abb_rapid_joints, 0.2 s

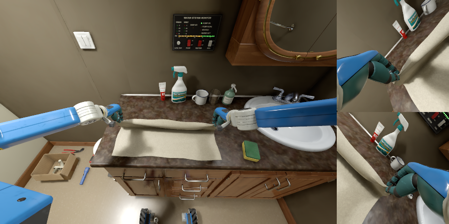R joints 85 77 -113 119 -159 39 -82, 561 -249 929, 13 2 -99, 98 11 14, 0, tips 17 37 124, 22 53 126, 4 48 126. L joints 43 75 -60 112 39 -43 55, 586 264 927, 13 -2 -99, -97 20 -14, 0, tips 16 -39 125, 22 -53 126, 7 -52 127. Torso joints 659. Base. Head 0 46. Camera 134 0 1451, 70 0 -72, 0 -100 0
T_ROB_R: MoveAbsJ [85.1,76.7,-113.5,119.2,-159.1,39.2,-81.9], vmax, fine, tool0;
T_ROB_R: g_MoveTo 0.0;
T_ROB_R: Set_thumb [17.3,37.4,124.2];
T_ROB_R: Set_index [22.4,52.8,126.1];
T_ROB_R: Set_middle [4.3,48.3,126.5];
T_ROB_L: MoveAbsJ [43.1,75.1,-60.2,112.2,38.8,-42.5,55.1], vmax, fine, tool0;
T_ROB_L: g_MoveTo 0.0;
T_ROB_L: Set_thumb [15.5,-38.7,125.3];
T_ROB_L: Set_index [22.5,-52.6,126.4];
T_ROB_L: Set_middle [7.2,-51.5,126.6];
Set_torso [659.3];
Set_base [0.0,0.0,0.0];
Set_head [0.0,45.7];

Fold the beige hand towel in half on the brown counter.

T_ROB_R: MoveAbsJ [73.9,81.0,-103.2,123.9,-164.8,40.6,-85.2], vmax, fine, tool0;
T_ROB_R: Set_thumb [19.1,69.3,108.8];
T_ROB_R: Set_index [18.3,29.2,114.2];
T_ROB_R: Set_middle [5.5,35.1,118.9];
T_ROB_L: MoveAbsJ [38.5,78.5,-58.8,116.3,34.6,-37.9,56.7], vmax, fine, tool0;
T_ROB_L: Set_thumb [19.2,-74.7,107.4];
T_ROB_L: Set_index [18.3,-28.2,114.1];
T_ROB_L: Set_middle [4.8,-37.5,118.8];
Set_torso [658.2];
Set_base [-0.1,0.0,0.0];
